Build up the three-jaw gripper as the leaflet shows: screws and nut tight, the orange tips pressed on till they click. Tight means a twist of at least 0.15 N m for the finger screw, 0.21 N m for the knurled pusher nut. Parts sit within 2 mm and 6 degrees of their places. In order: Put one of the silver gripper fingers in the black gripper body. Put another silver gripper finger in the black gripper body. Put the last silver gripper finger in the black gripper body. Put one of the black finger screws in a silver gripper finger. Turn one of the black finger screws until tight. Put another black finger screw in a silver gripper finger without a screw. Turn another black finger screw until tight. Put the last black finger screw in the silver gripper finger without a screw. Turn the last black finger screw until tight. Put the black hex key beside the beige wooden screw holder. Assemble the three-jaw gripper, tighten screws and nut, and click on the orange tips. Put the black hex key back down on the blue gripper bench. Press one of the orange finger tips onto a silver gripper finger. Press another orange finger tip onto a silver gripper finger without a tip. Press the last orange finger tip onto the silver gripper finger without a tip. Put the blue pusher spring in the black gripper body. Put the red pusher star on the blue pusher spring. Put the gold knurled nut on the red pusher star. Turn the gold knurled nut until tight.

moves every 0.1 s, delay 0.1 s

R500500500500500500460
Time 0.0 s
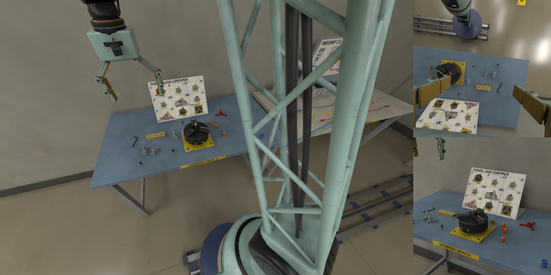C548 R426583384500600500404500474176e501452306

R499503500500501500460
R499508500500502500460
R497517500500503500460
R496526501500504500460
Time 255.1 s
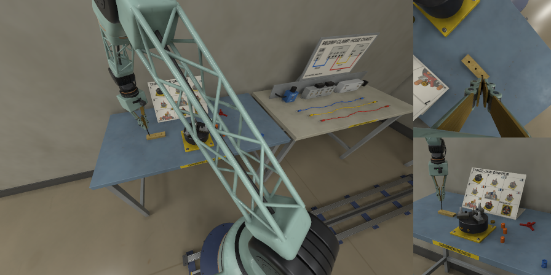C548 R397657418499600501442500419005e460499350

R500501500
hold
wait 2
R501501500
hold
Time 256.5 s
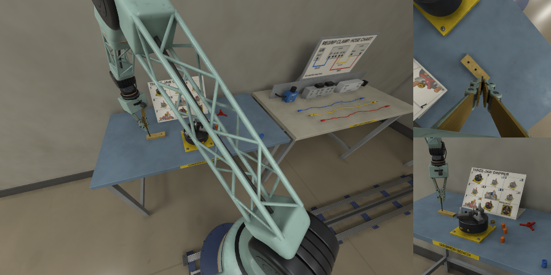C548 R396661419503600498442500419005e457504353

R493503505493500491500
R495502503495500493500
R497501502498500496500
hold
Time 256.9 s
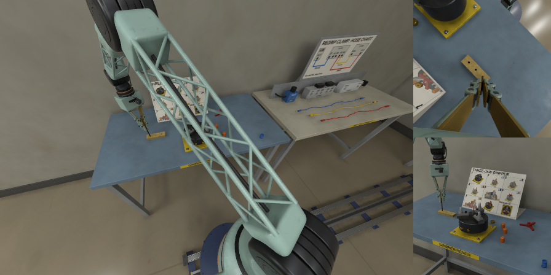C548 R394662420513599490442500419005e452515357

hold
hold
R500500500500500500526
hold
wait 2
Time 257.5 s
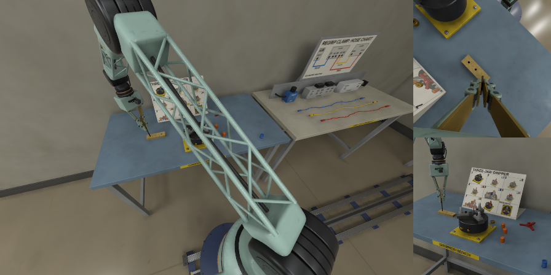C548 R394662420514599491442500419005e451515357

hold
hold
hold
hold
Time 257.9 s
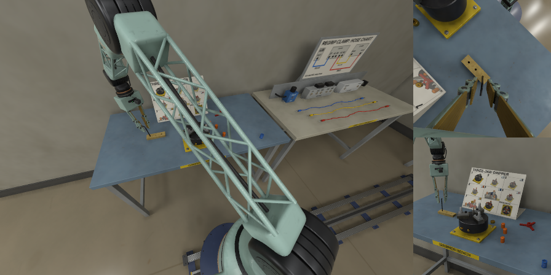C548 R394662420514599491442500419032e451515357

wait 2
R499498500
R499495500
R498490501
R497486501501501500500
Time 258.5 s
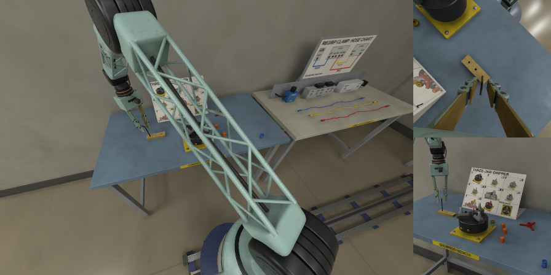C548 R394661420514599491442500419032e451514357

R496484500503504498500
R495484498506508497500
R494488495510513495500
R494492492514517493500
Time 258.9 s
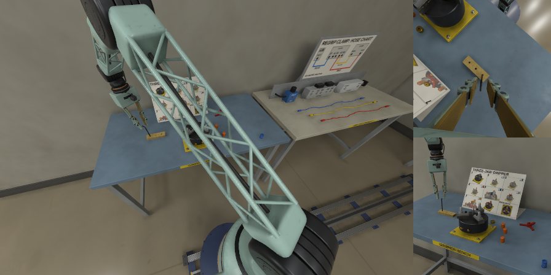C548 R392654420516599496434507425032e450510351

R493497490517519492500
R495500490519521492500
R495503490519521493500
R495505491520520494500
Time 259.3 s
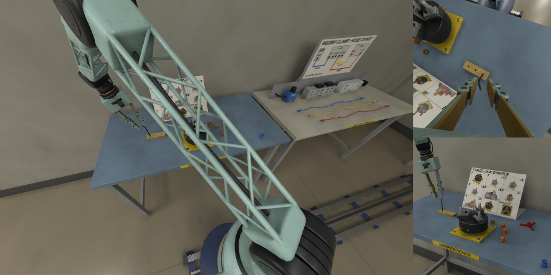C548 R390653416525596511419527448032e445508343

R496506491521519495500
R497507491522519496500
R497507493522519497500
R497509493523518497500
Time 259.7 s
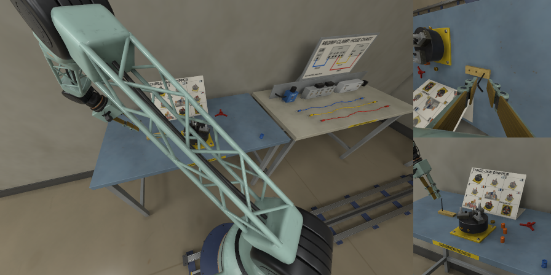C548 R388655412539587531410543491032e433512332

R498511493524518498500
R498512494525517500500
R500513495526516501500
R500513496526515501500
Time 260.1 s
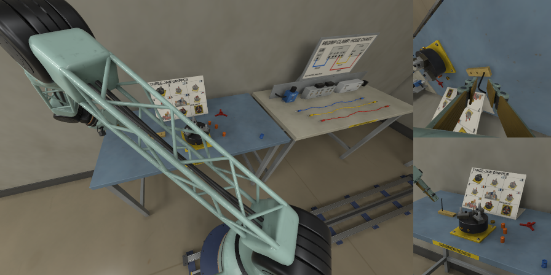C548 R387660410549573547413539531032e422522326

R501513498523512501500
R503512500518509501500
R504509502512506500500
R504508504507503500500
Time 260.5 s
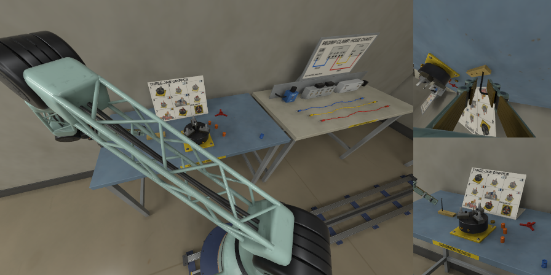C548 R388664409556559557419524554032e415531323

R504505504504501500500
R504503503
R502502502
R502501501
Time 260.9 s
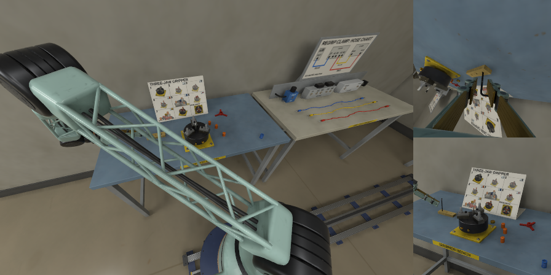C548 R389667411558555560421520558032e414535324

hold
hold
hold
R501500501500501500486
R502501503
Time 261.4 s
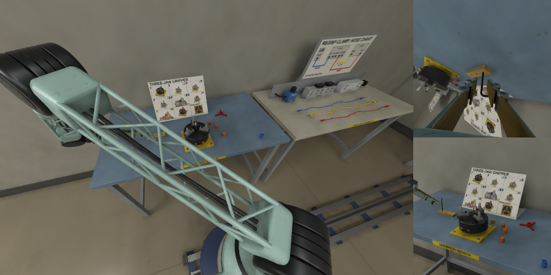C548 R390667411558555560421520558032e414535324

R503502505499500499500
R504503506
R504503506
R504502505
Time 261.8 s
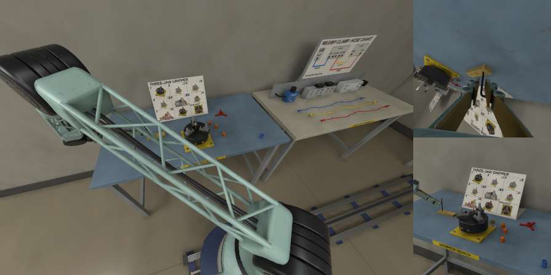C548 R391668413559555559422521558018e414536326

R503501504
hold
R501500501500500499500
R500500500500500499482
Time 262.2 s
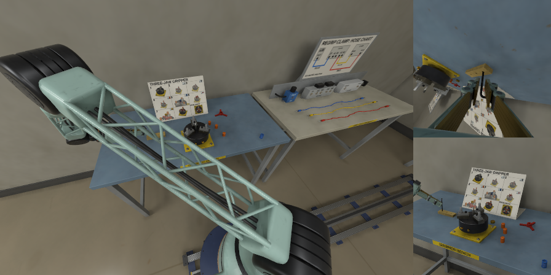C548 R392669415559555559422521558018e415536327

hold
hold
hold
hold
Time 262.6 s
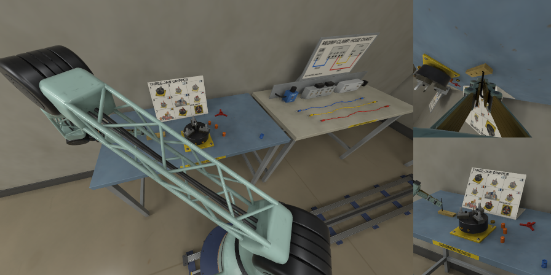C548 R392669415559555559422522558007e415537327

hold
R501499500500500501500
R501498499501500503500
R502494499502500504500
R502491498503500504500
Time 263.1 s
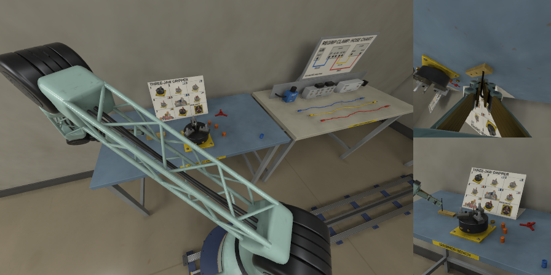C548 R393668414558556560421519559006e415536327

R500488499502500504500
R499486499499500503500
R497486500493500503500
R495489500487500504500
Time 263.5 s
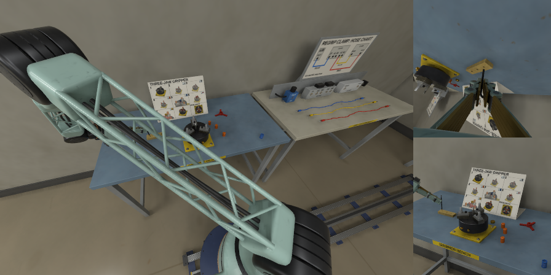C548 R393663414554558561420514558006e418528325

R492492500481499506500
R490496499475498509500
R489499499472497511500
R488501499470497512500
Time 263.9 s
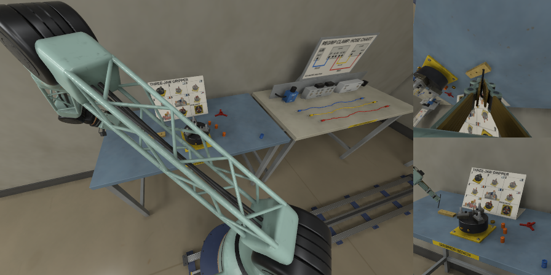C548 R389660413547577542417524550006e425520329

R488503499470496514500
R488505499470496515500
R488506499471496515500
R488508499471495515500
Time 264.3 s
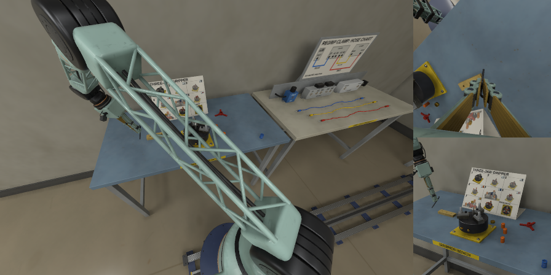C548 R384661412531595507410527534006e435518342

R488511499471495516500
R488512499472496517500
R489513499472496518500
R489514498474497518500
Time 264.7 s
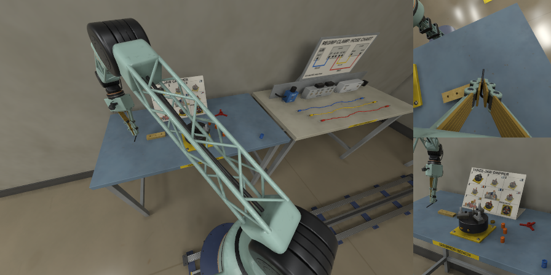C548 R379665412512595471403517517006e442529360

R491516499478498515500
R494516499483498512500
R496515499489499508500
R499514499494500504500
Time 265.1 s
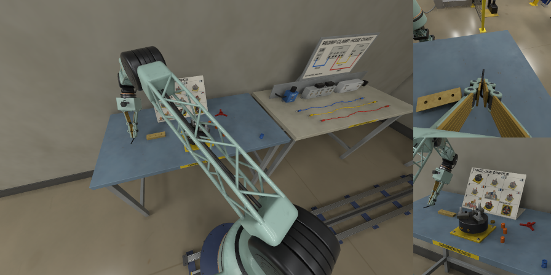C548 R375672411496583444400502509006e447552376

R499512500
R500510500
R500507500
R500504500
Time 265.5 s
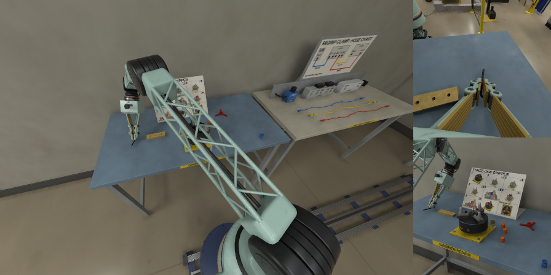C548 R375676411495582443400501509006e447556378

R500502499
hold
hold
hold
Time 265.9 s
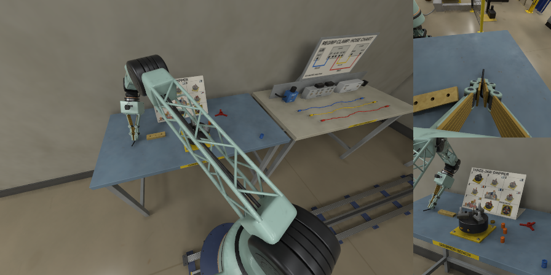C548 R375677411495582443400501509006e447556378

R500501501
R500502501
R500504500
R500505499
R500504500
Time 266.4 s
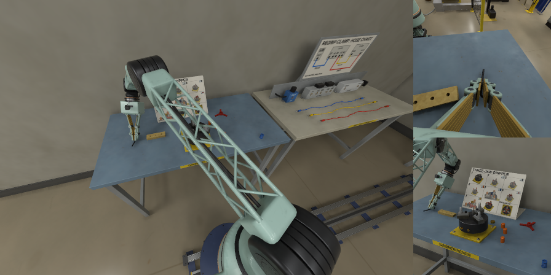C548 R375678411495582443400501509006e447557378

R500503500500500500514
R500501500500500500512
hold
hold
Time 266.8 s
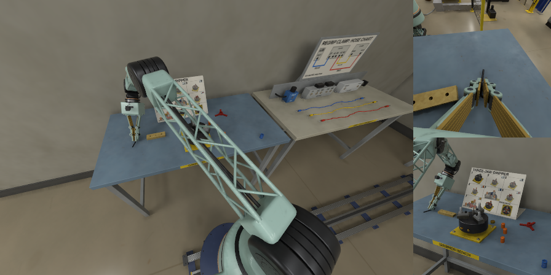C548 R375679411495582443400501509013e447558378

hold
hold
R500497500
R502492500
R508486502501501500500
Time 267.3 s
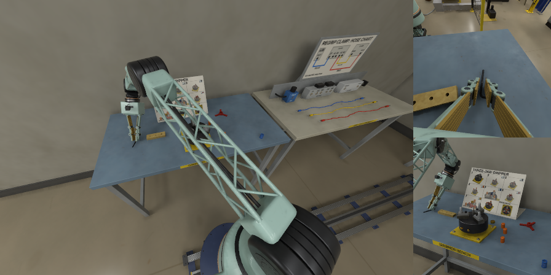C548 R375678411495582443400501509019e447557378

R515481505502501500524
R525475509503501499500
R534472512504502498500
R544472515505503497500
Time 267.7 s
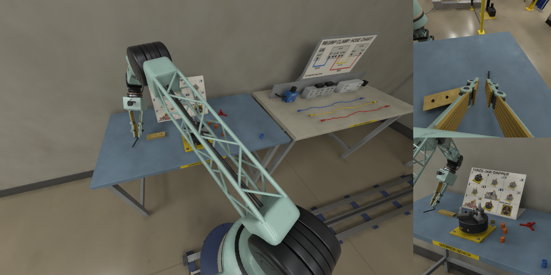C548 R385668414494584447401501512035e455541377

R551473516506503497500
R554474517507502496500
R555474518507502496500
R554475518507502496500
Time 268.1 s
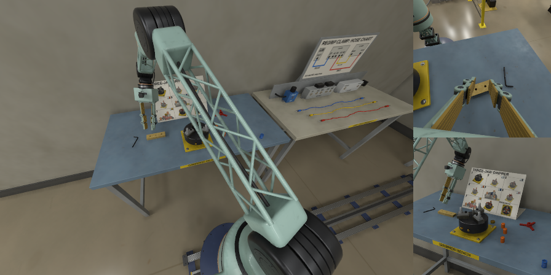C548 R405658421494589454401502517043e466525376

R555474518507502496500
R555474517507503495500
R555474518507503495500
R555475518507503496500
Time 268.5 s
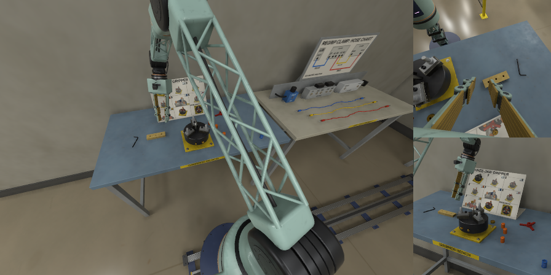C548 R433645430495594465403503524043e485503372

R555475518507502496500
R554477518507502496500
R553481518507503496500
R553491517507503496500
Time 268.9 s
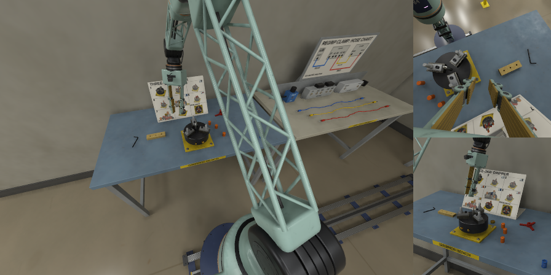C548 R457636437495597476404503529043e500490367

R551502517507503496500
R550515517507504496500
R549525516507504497500
R548533516508503497500
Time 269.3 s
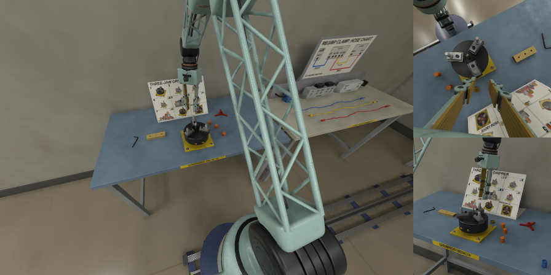C548 R476639444497599484406502534043e508486367

R546537515508503497500
R543537514508504497500
R540536514507503497500
R532531511506502498500
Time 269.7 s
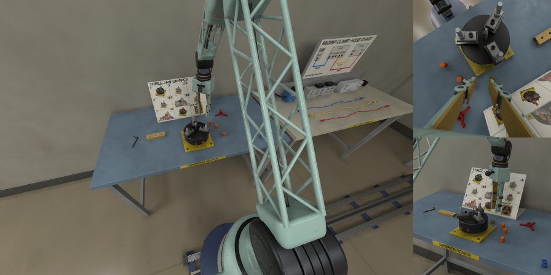C548 R496655450498600494408501540043e517489372

R524527508505502498500
R514522504504501498500
R507518503
R502513502
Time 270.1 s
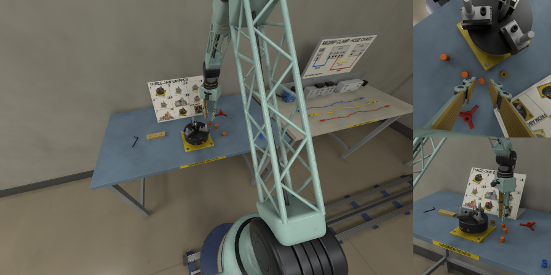C548 R505666453499600499409500541043e522493377

R500509501
R500506500
R501504500
hold
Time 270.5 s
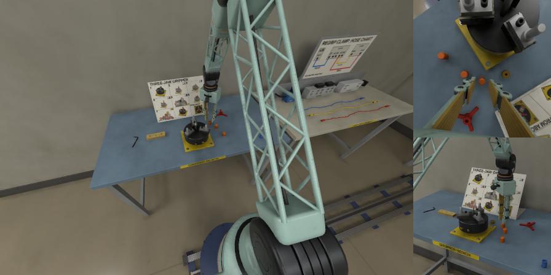C548 R505670453500600499409500541043e521495379

R500501500
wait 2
R500502500500501500500
R499505500
R499509500
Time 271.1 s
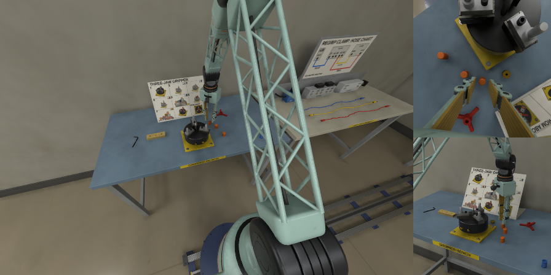C548 R505670453500600500409500542043e521496379

R500513500
R500514500
R500513500
R500508499
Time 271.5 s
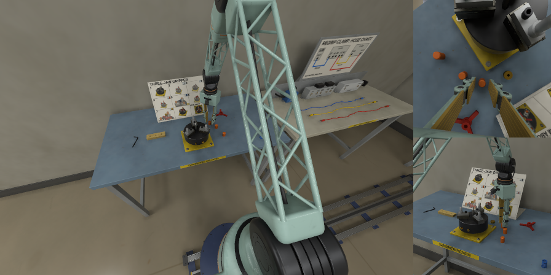C548 R505676453500600499409500542043e521499382

R500504500
R500501500
hold
R500500500501500500460
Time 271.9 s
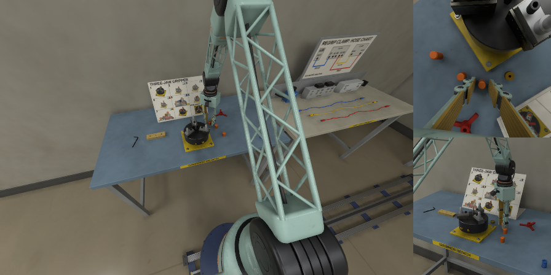C548 R505678453500600500409500542043e520500383

R500500500501500500460
R500500500500500500460
hold
hold
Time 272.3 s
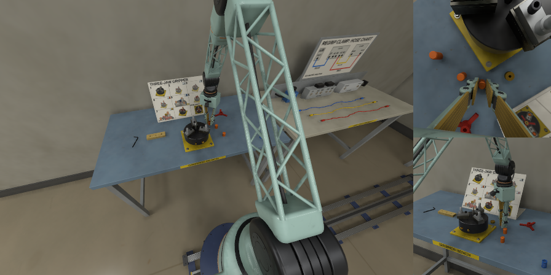C548 R505678453500600500409500542022e520500383

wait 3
R500497500
R500493499
R497485497
R493479495500499500500
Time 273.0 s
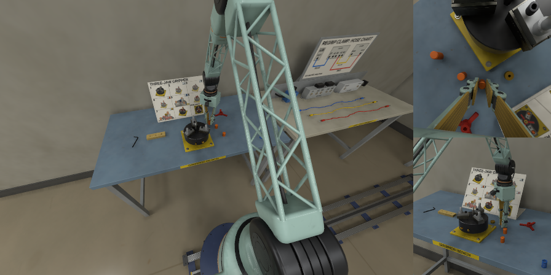C548 R505677453500600500409500542022e520499382

R489469492499497500500
R484462489499496500500
R479456484499496500500
R475453481499495500500
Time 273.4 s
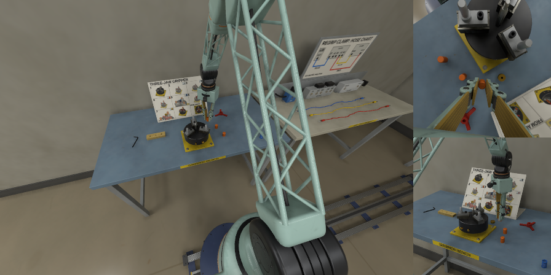C548 R500664450500600501408499539022e519490374

R473452479498494500500
R472455479498494500500
R472463479498495500500
R473471479498496500500
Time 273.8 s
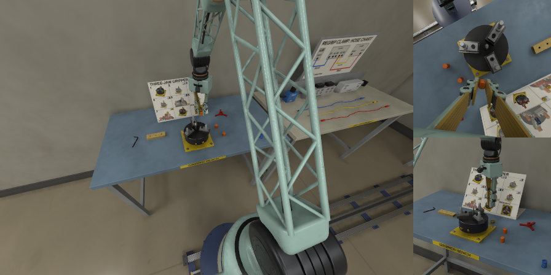C548 R489643441500600502405500531022e515477358

R476483482498496500500
R481493486498497501500
R488502491499498501500
R494506495
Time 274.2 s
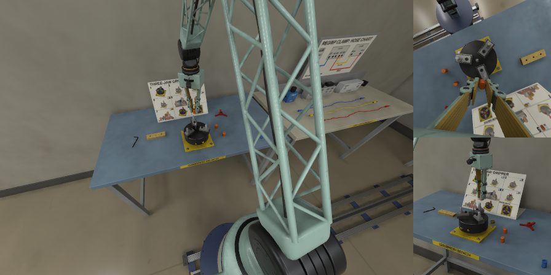C548 R478634432500600501403500526022e510472350

R497508498
R499507500
R500504500
R500502500
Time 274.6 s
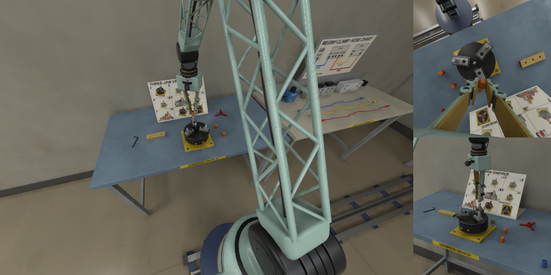C548 R477637431500600500403500525022e509473351

hold
hold
hold
R500501500
R500503500
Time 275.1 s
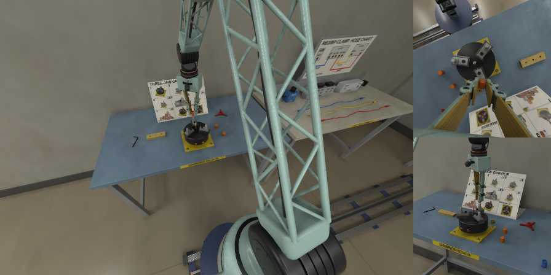C548 R477638431500600500403500525022e509473351

R499505500
R499506500
R500507500
R500508500
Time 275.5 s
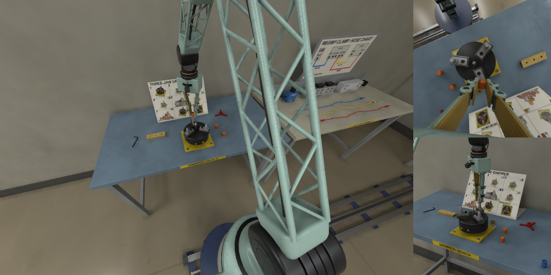C548 R477640432500600500403500525022e509474353

R500508500
R500508500
R500508500
R500510500
